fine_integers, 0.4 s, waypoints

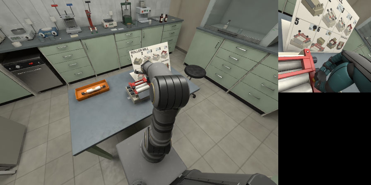R 448 -215 142, 0 2 -100, 59 -81 -2, 21, tips 11 23 104, 18 57 105, 4 56 104. Base. Head -29 50. Camera 6 120 642, 56 -32 -76, -49 -87 0
44764,-21485,14163,-29649,-9731,-27,2055,1129,2315,10399,1763,5654,10503,410,5606,10437,0,0,0,-5110,8689

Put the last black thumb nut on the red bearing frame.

44823,-21699,14192,-31041,4714,-23,564,1447,3395,10181,1684,4763,10259,430,5241,10335,-3,9,7,-5096,8678
